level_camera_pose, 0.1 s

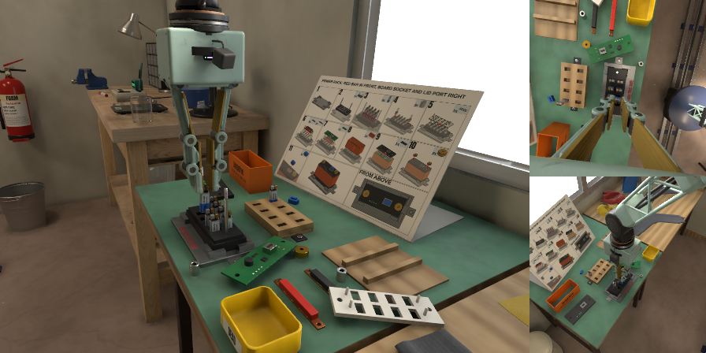R -101 213 580, 0 100 0, -88 -1 -48, 15. Camera 325, 1 34 94, 100 -2 0
R475553395500600500412499452015

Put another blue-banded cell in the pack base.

R475556395500600500412500452008
